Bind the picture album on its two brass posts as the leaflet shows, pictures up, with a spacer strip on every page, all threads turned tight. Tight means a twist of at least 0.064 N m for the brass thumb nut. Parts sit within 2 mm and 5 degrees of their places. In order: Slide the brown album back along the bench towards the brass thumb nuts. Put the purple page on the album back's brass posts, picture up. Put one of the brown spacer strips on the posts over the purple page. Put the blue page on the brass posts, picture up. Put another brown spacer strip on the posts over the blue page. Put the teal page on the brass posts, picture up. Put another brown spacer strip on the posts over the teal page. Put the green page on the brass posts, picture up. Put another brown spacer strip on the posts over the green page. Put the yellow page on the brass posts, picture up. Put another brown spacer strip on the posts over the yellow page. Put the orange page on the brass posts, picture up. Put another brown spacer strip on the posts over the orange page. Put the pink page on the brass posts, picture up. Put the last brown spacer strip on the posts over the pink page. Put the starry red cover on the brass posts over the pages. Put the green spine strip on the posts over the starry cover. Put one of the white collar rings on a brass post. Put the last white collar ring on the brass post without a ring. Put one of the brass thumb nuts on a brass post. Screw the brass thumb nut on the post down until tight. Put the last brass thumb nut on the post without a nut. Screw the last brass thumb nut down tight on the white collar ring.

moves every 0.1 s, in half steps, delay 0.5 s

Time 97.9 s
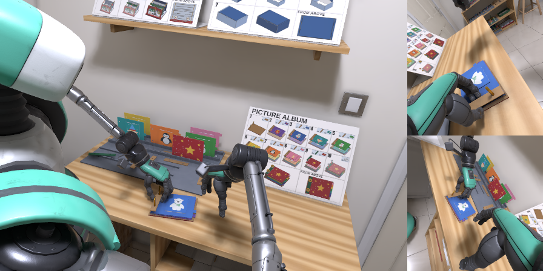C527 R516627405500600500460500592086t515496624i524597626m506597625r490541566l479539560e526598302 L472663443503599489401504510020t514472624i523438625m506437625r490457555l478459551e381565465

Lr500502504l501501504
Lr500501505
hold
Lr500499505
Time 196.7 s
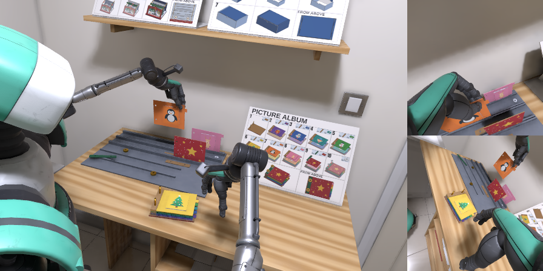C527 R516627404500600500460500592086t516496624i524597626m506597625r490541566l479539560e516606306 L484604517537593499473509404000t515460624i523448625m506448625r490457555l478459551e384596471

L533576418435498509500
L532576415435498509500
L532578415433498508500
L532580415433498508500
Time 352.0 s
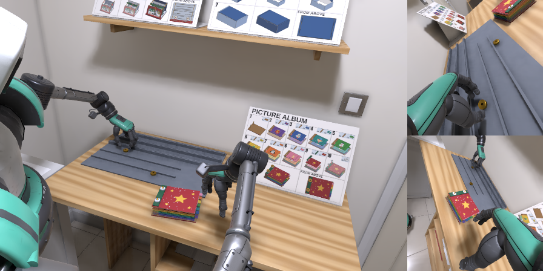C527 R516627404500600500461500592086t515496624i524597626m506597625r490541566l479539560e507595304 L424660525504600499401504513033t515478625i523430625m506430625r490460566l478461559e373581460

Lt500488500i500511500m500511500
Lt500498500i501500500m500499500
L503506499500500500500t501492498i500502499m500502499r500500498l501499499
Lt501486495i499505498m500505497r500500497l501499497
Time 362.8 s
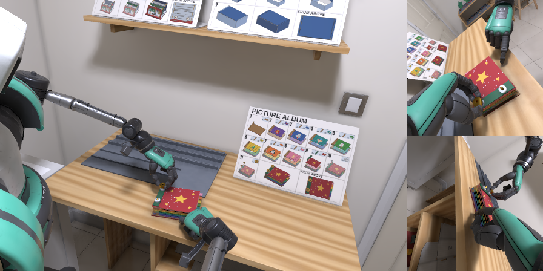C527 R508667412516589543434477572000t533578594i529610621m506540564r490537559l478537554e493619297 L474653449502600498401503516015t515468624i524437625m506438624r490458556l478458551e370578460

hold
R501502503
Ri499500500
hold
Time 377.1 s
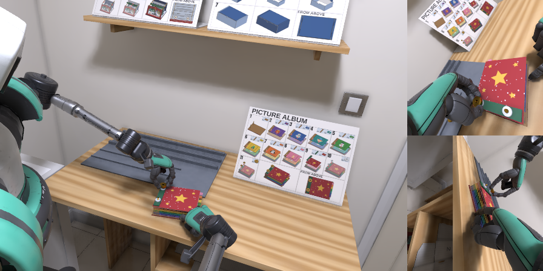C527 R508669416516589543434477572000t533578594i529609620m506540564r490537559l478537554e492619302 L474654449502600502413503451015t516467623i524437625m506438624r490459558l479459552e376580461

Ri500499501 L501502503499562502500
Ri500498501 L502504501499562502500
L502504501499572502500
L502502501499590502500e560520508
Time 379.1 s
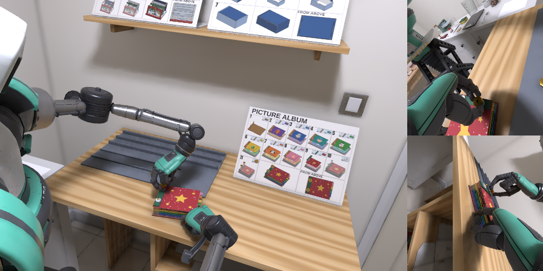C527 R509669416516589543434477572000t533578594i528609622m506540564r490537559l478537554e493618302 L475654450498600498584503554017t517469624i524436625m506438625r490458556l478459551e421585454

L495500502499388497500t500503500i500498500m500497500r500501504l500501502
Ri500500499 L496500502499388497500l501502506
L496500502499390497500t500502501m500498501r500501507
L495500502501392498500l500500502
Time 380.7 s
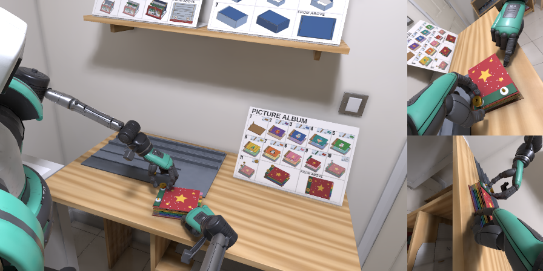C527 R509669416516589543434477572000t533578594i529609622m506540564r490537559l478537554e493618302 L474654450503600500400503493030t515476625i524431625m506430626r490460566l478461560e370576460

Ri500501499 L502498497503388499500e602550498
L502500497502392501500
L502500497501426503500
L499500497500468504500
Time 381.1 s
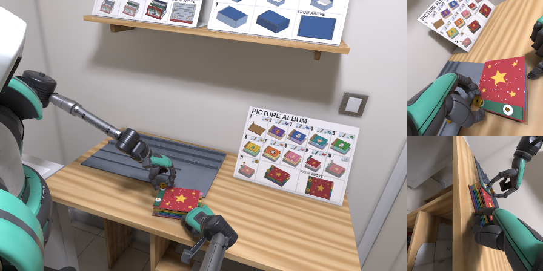C527 R509669416516589543434477572000t533578594i529609622m506540564r490537559l478537554e493618302 L474654450503600501422503438030t515476625i524431625m506430626r490460566l479461560e375578461

Ri501500500
L498500499
hold
hold
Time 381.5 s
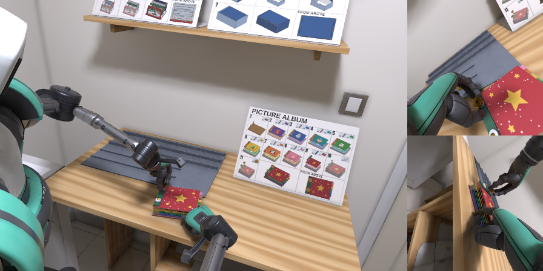C527 R509669416516589543434477572000t533578594i529610621m506540564r490537559l478537554e493619302 L475654449502600503487503401030t515476625i524431625m506430626r490460566l479461560e393588461

Lt500494500i500505500m500505500
Ri500499501 Lt500489500i500510500m500511500
Lt500496499i499502499m500502499
Lt500492497i499503498m500503498r500500498l500500498
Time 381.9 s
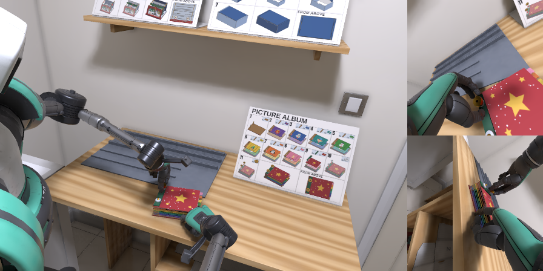C527 R508669416516589543434477572000t533578594i529610621m506540564r490537559l478537554e493618302 L474654449500600503494503400030t515476625i524431625m506430626r490460566l479461560e398590460

Lt501485494i498507497m500506496r500500497l501500497
Lt502480493i499511497m499509496r500500497
Lt502482494r500500497l501499497
L500498500500502500500m500509497r500500497
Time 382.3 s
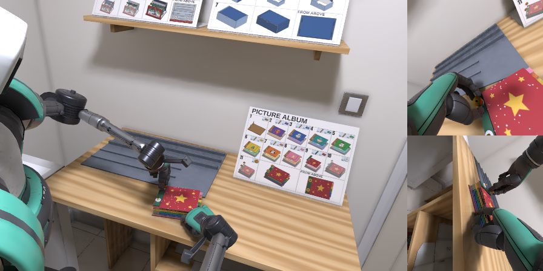C527 R509669416516589543434477572000t533578594i529610621m506540564r490537559l478537554e493618302 L474654449500600503494503400018t515469625i525436626m506436626r490460566l479461560e398591460

L499498502500520500500i498511497m500509497r500500497l500500498
L498500503500558500500t502482494r500500497l500500498
L498500503500592500500l500499498
L498500503500608500500r500499497l500499498
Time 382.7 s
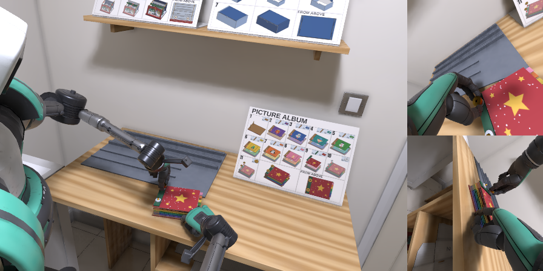C527 R508669416516589543434477572000t533578594i529610621m506540564r490537559l478537554e493618302 L474654449500600503494503400015t515466623i524436625m506437624r490460563l479461557e398591460

Ri500499500 L498502503499610502500
L498502503499604502500
L498502503497596501500t502481493m500507497r500499499l500499499
L498502503498582499500
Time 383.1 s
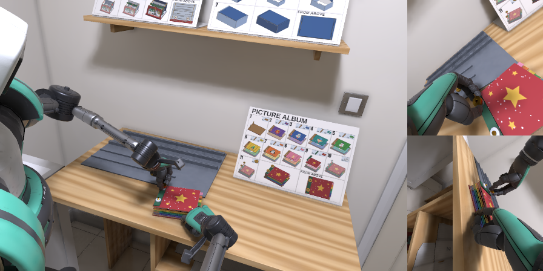C527 R509669416515589543434477572000t533578594i529610621m506540564r490537559l478537554e493618302 L474654449501600503466503406015t515467623i524436625m506438624r490460560l479460554e393588461

L498502503498570499500
L498502503498564499500r500499499
L500502504497562501500
L501504503499560502500
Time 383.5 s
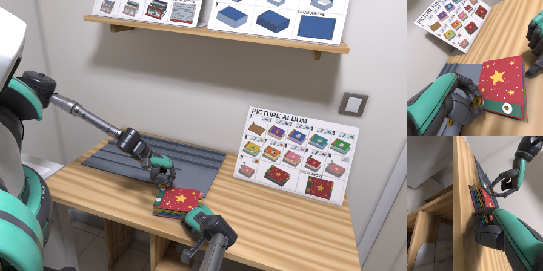C527 R508669416516589543434477572000t533578594i529610621m506540564r490537559l478537554e493618302 L474654449502600502410502457015t515467624i524436625m506438624r490459557l478459552e375579461

L501504503500562500500
L501502503499564502500
L502502501499576502500e546514508
L503502499499594502500
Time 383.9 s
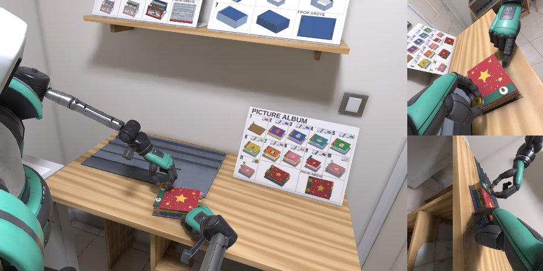C527 R508669416516589543434477572000t533578594i529610621m506540564r490537559l478537554e493618302 L474654450503600500400503508014t515467623i524436625m506438624r490458556l478458551e371576460

Ri500498501 L503502499496606502500
L504502498498610503500
L504502498498612503500e611524491
Ri500499500 L503500495500612504500
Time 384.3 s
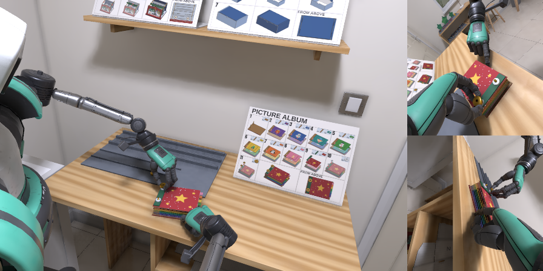C527 R508669416516589543434477572000t533578594i529610621m506540564r490537559l478537554e493618302 L474654450503600499415503552014t515466623i524436625m506438624r490457556l478458551e375577461

L503500495501612503500
L503500495501612503500e600506474
L501498494500612504500
L501498494502610505500t501483494i498510497m500505498
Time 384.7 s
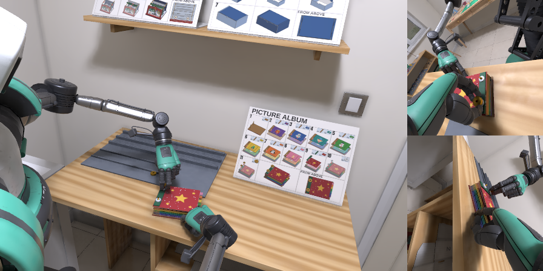C527 R508669416516589543434477572000t533578594i529610622m506540564r490537559l478537554e493618302 L475654451502600497475503597014t515467623i524436625m506438624r490457556l478458551e391583462

L502498497502578504500t500492498i499505499m500502499e544492483
Lt500501500i500499500m500499500
L500498500502474501500
L499500502500424500500t500502500i500499500m500499500
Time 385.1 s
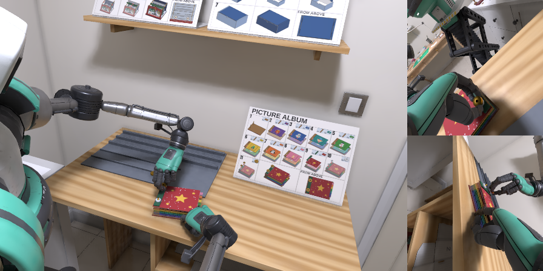C527 R508669416516589543434477572000t533578594i529610621m506540564r490537559l478537554e493618302 L475654450500600497554503584014t516467623i524436625m506438624r490457556l478458551e412585458

L496502502500396500500t500502500i500498500m500498500
L496502502500390500500t500503500i500496500m500496500e421498526
L496500502501390498500t500506500i500496500m500495500r500501502l500501501
L496500502499388497500i500498500m500496501r500502506l501502505
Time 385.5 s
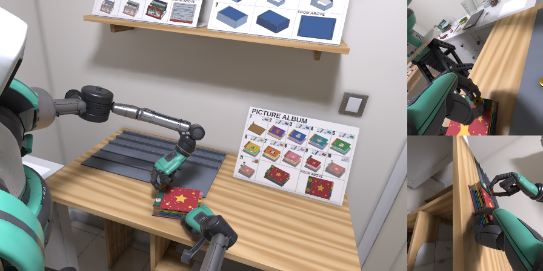C527 R508669416516589543434477572000t533578594i529610621m506540564r490537559l478537554e493619302 L475654450498600498584503555017t516468624i524435625m506437624r490457556l478458551e422584455

Ri500499501 L496500502499388497500r500500505l500501504
L495500502499390497500r500501503e394472509
L496500500499392497500m500499500r500500502l500500502
L496500500499392497500
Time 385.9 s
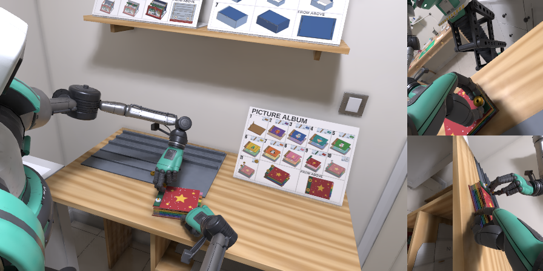C527 R508669416516589543434477572000t533578594i529610621m506540564r490537559l478537554e493619302 L475654450499600497525503597024t515471624i524431625m506434624r490458556l478459551e411585458

L496502500499404497500r500500502
L498500499499422497500r500500502l500500502
L499498497501436498500r500500502
L499498497501440498500r500500502
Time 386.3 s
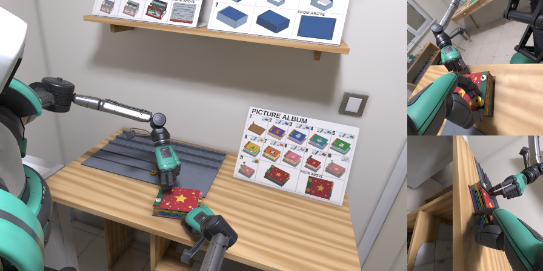C527 R509669416516589543434477572000t533578594i529610622m506540564r490537559l478537554e493618302 L475654450501600498446502584030t515476624i524430625m506431625r490459562l478460556e389582462

L499498497501440498500l501500501
L499500497501438498500l501501501
L501500498501438498500
L500500500501432498500
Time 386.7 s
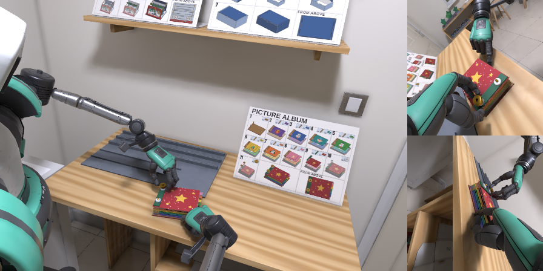C527 R508669416516589543434477572000t533578594i529610622m506540564r490537559l478537554e492618302 L474654450502600498406503534031t515476624i524430625m506430625r490459564l478460558e374577461

L501498498501418498500
L504498498501406498500e548524509
Ri500500499 L504498498501396498500
L504498498503392499500
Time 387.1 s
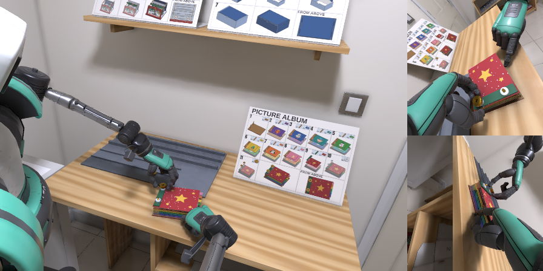C527 R508669416516589543434477572000t533578594i529610622m506540564r490537559l478537554e493618302 L474654450503600500400503491031t515476624i524430625m506430625r490459566l479461559e371575460

L502498497502390501500
Ri500499500 L502498497502400501500
Ri500498501 L500500496501438503500
hold
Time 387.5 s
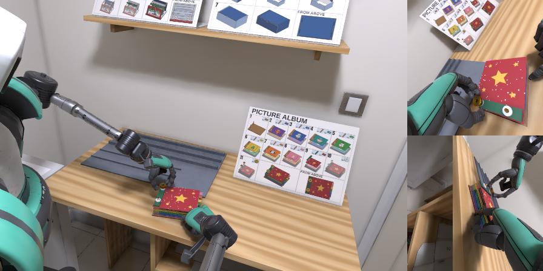C527 R508669416516589543434477572000t533578594i529610622m506540564r490537559l478537554e493618302 L474654450503600501425503434031t515476624i524430625m506430625r490459566l479461560e376579461

L497500501501496503500
hold
Lt500498500i499503500m500503500
Lt500493500i499509500m500508500
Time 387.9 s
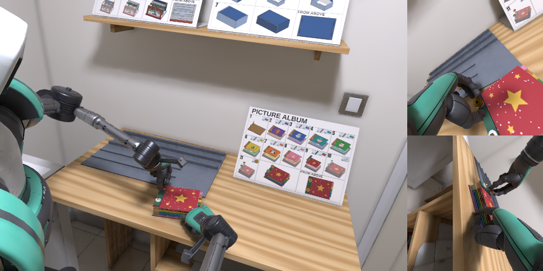C527 R509669416516589543434477572000t533578594i529610620m506540564r490537559l478537554e493618302 L475654449502600503488503401031t515476624i524430625m506430625r490459566l479461560e394589460

Lt500490500i500512500m500511500
Ri500498501 Lt500490501i500505500m500505500
Lt500502500m501500500
Lt501493497i499506498m500504498r500500499l500500499
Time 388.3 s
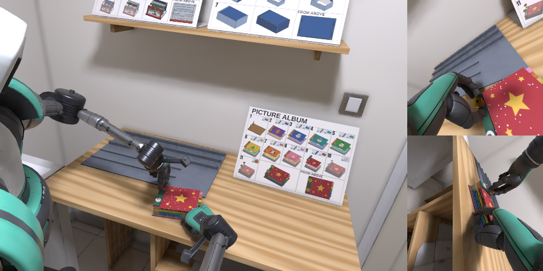C527 R508669416516589543434477572000t533578594i529610621m506540564r490537559l478537554e493618302 L474654449501600503493504400031t515476624i524430625m506430625r490459566l479461560e397590460

Lt502486494i498511496m500508496r500500497l500500497
Lt502482494i498511496m499509496l501500497
L501500498i498512496m499509496r500500497
L501500498500502500500t502486496i499510497m500507497r500500497l501499497
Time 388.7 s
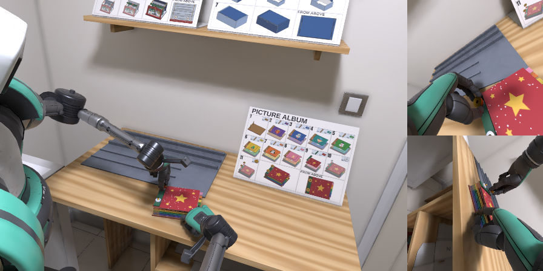C527 R508669416516589543434477572000t533578594i529610621m506540564r490537559l478537554e493618302 L474654449500600504492504400017t515470625i524437626m506437626r490459566l479461560e397590460

L500500500500514500500m500507498
Ri500499501 L500500500500550500500t503484495i498511497m500508497r499500497l500500498
L499502502499586502500t503482494i497512496m500509496r499500497l500500498e421456513
L498502503499606502500t503486496i498510497m500506497l500500498
Ri501500500 L498502503499608502500t503484495m500507497r500499498l500499498
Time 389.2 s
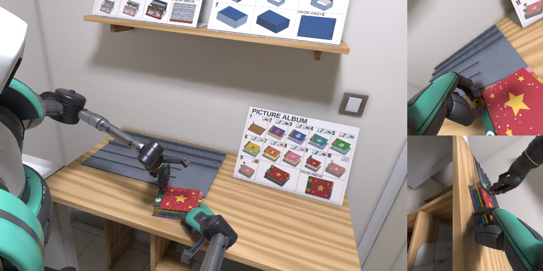C527 R508669416516589543434477572000t533578594i529610621m506540564r490537559l478537554e493618302 L474654449500600503492504400015t515469623i524438625m506439625r490459563l479461557e397590460

L498502503497604501500t502481494i498512496m499508497r500499498
L496504502497598501500t502479493i498513496l500499499
Ri501501500 L498504503498584499500r500499499l500499499
L498504503498570499500m500508497
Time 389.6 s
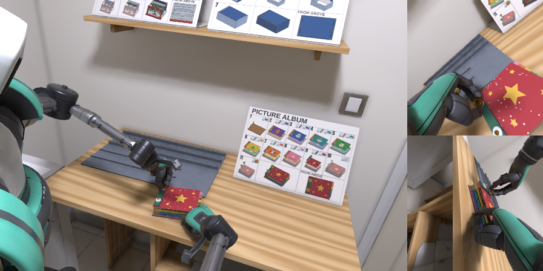C527 R509669416516589543434477572000t533578594i529610622m506540564r490537559l478537554e493618302 L474654449501600503459503409015t515469624i524438626m506439625r490460559l479460554e389586461

Ri501501499 L498504503497562501500i497513495r500498499
L499504506499558502500
Ri500501499 L500504504499558502500
Ri500498500 L500504504499560502500
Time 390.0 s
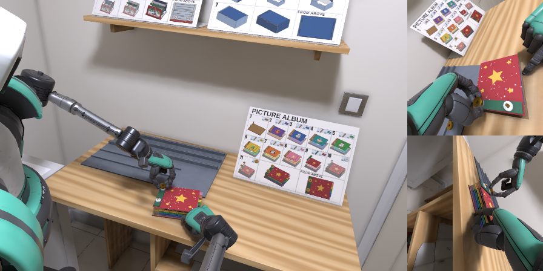C527 R509669416516589543434477572000t533578594i529610622m506540564r490537559l478537554e493618302 L474654449502600501407503464014t515469624i524438626m506440624r490459557l478459551e373577461

L498504503499562502500
L499504502499572502500
Ri500498501 L502504501498588503500e564520509
Ri500497501 L502504501498602503500
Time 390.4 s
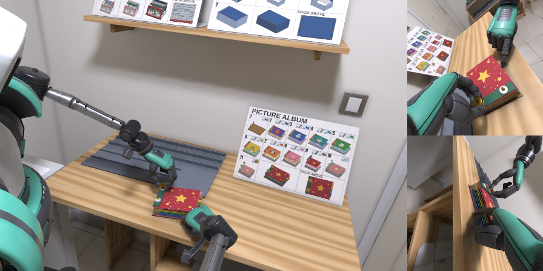C527 R509669416516589543434477572000t533578594i529611621m506540564r490537559l478537554e493618302 L474654450503600500401503511014t516468624i524438626m506440625r490457556l478459551e371575460

L503502499498610503500
Ri500498501 L503502499498612503500
Ri500498501 L503502499498612503500e614522486
L504500498500610504500
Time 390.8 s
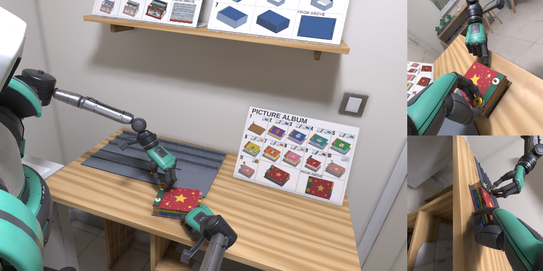C527 R508669416516589543434477572000t533578594i529610621m506540564r490537559l478537554e493618302 L475654450503600499417503555014t516468624i524438626m506440625r490457556l478459551e376578461

Ri500499501 L504500498500610504500
L504500498500612504500e592498472
L502498497502612505500
L502498497502590504500t501488497i498508498m500504499
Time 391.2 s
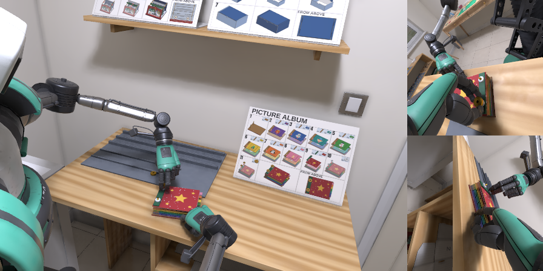C527 R508669416516589543434477572000t533578594i529609621m506540564r490537559l478537554e493618302 L475654450502600497480503598014t516468624i524438625m506440625r490457556l478459551e395583462

Ri500499500 L502498497501546503500t500499500i500501500m500501500
L501498498501492503500t500501500i500499500m500499500
L499500502500438500500t499501500i500499500m500498500
L499502502500404500500t499501499i500498499m500498499e450502520
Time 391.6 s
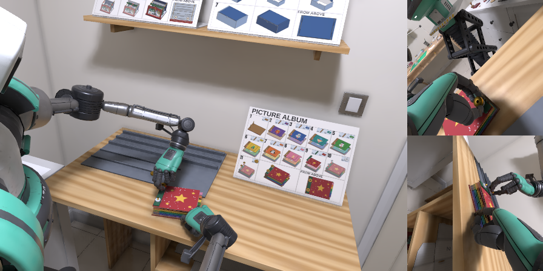C527 R508669416516589543434477572000t533578594i529609622m506540564r490537559l478537554e493618302 L475654450499600497557503582014t516468624i524438625m506441624r490457556l478459551e415585457

L496502502500392500500t500502500i500498500m500498500
L496500502498390499500t500506500i500494500m500492500r500501502l500501502
L496500502499390497500r500502506l500502505
L496500502499390497500t500503500r500501504l500501504e395482519
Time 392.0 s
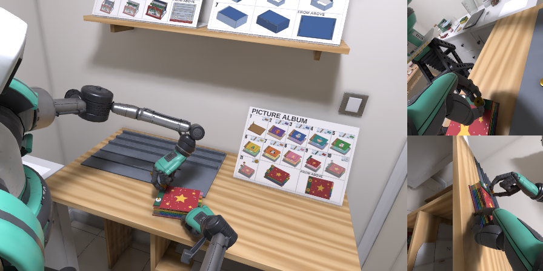C527 R508669416516589543434477572000t533578594i529610621m506540564r490537559l478537554e493618302 L475654450498600498582503557017t517470624i525437626m506440625r490457556l478459551e421584455

L495500502499390497500r500503504
Ri499499500 L496500500499390497500r500502504l501500502
L496500500499392497500
L496498500499402497500l500500502
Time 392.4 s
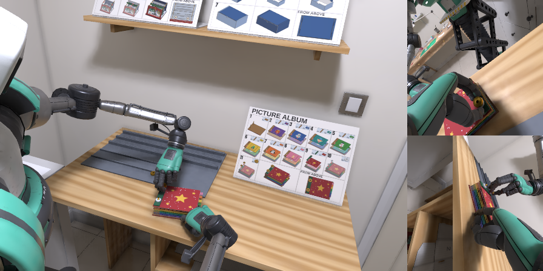C527 R509669416516589543434477572000t533578594i529610621m506540564r490537559l478537554e493618302 L475654450499600497522503598024t516473624i524433626m506435625r490457556l478459551e408585459

L497498498499418497500r500499502l500500502
Ri500499501 L499500497499432497500
L499500497501438498500
L499498497501438498500l500500501
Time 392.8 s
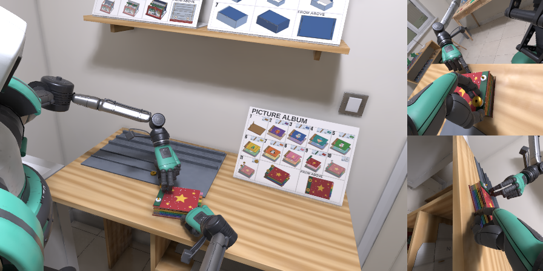C527 R508669416516589543434477572000t533578594i529609621m506540564r490537559l478537554e492618302 L475654450501600498444502583031t515476624i524430626m506430625r490461563l478460556e386581462

L499498497501438498500
L499500497501440498500
L501500498500436500500l501501501
L503498499500424500500
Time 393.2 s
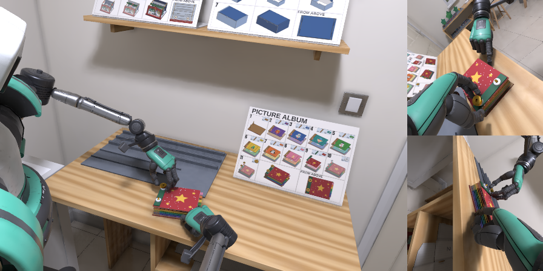C527 R508669416516589543434477572000t533578594i528610621m506540564r490537559l478537554e492618302 L474654450503600499406503534031t515476624i524430626m506430625r490460566l478460558e373576461

L503498499501412498500e537518507
L503498499502402497500
Ri499500500 L504496498504396498500
L502500497502392501500
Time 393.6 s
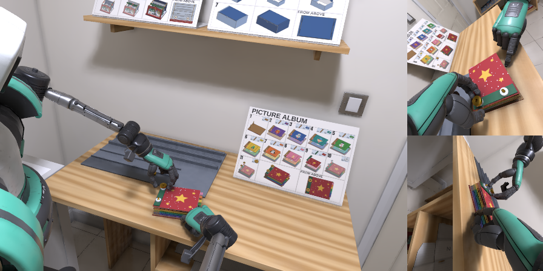C527 R508669416516589543434477572000t533578594i529609622m506540564r490537559l478537554e492618302 L474654450503600500401503490031t515476624i524430626m506430625r490460566l478460559e371575460

L502500497502392501500e603548492
L500500496502426501500
Ri501500500 L499498497501470503500
hold
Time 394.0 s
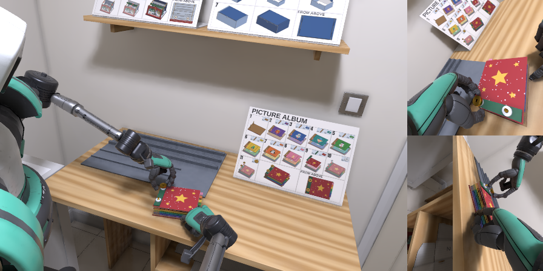C527 R508669416516589543434477572000t533578594i529609622m506540564r490537559l478537554e493618302 L474654450503600501425503434031t515476624i524430626m506430625r490460566l479461560e378579461

Ri500499500
Lt500499500i499503499m500501500
Lt500494500i499509499m500506500
L502500501t500489500i500512500m500511500
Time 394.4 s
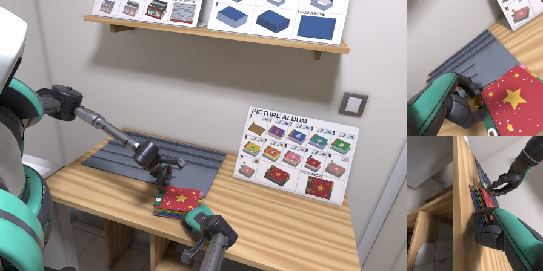C527 R509669416516589543434477572000t533578594i528610621m506540564r490537559l478537554e493618302 L475654449502600503485504401031t515476624i524430626m506430625r490460566l479461560e395588460

Lt499489500i500505500m500511500
L501500498500500500500t500500499i499500499m500498499l500500499
Lt501493497i498503498m500500498r500500498l500500498
Lt502486494i498508497m500505496r500500497l500500497
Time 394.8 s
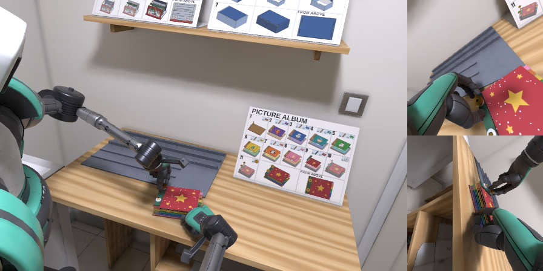C527 R508669416516589543434477572000t533578594i529610621m506540564r490537559l478537554e493618302 L474654449501600503487503401031t515476624i524431625m506430625r490460566l479461560e396589460

L500500500r500500497l501500497
Lt502486496i499511497m500509497r500500497
Lt502486496r500500497l501499497
L500498500500506500500m499508498r500500497
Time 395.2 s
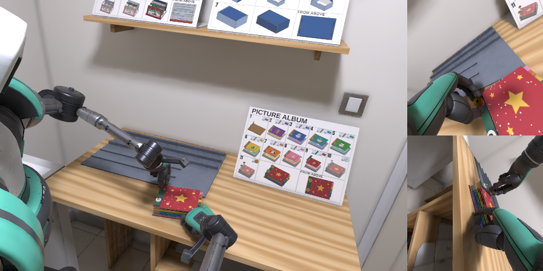C527 R508669416516589543434477572000t533578594i529610621m506540564r490537559l478537554e493618302 L474654450501600503488503401018t515469625i524436626m506437626r490460566l479461560e396589460

L500500500500538500500t502485495r500500497l500500498
Ri500500501 L499500502499578502500r500500497l500500498
L496502502499600502500t502483495
L496502502499606502500t502482494i498511497m500507497r499499498
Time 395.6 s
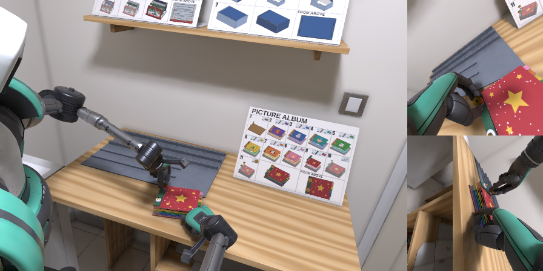C527 R508669416516589543434477572000t533578594i529610621m506540564r490537559l478537554e493618302 L474654449500600503488503401015t515467623i523436625m506437624r490460562l479461556e397589460

L496502502499604502500t502481493i498512496m500508496l500499499
Ri500499500 L496504502497598501500i498513496
L496504502497586501500
L498504503498572499500m500508497r500498499l500499499
